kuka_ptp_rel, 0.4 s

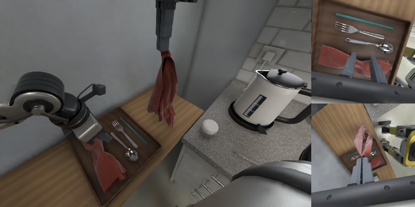R joints 140 39 -106 101 -48 97 -37, 363 -148 353, -1 4 -100, -99 -13 0, 2. L joints 81 36 -83 124 -100 82 21, 356 50 107, 10 -23 -97, -92 -40 0, 31. Torso joints 476. Base. Head -22 45. Camera 115 -31 441, 66 -27 -71, -37 -93 0

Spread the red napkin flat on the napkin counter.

R: PTP_REL {A1 -1.76, A2 -0.52, A3 -2.40, A4 -0.84, A5 -2.65, A6 -2.59, A7 -3.28}
R: GRIP(0.0)
L: PTP_REL {A1 -0.17, A2 0.00, A3 -0.09, A4 -0.01, A5 -0.21, A6 -0.09, A7 -0.01}
SET_torso({t1 1.3})
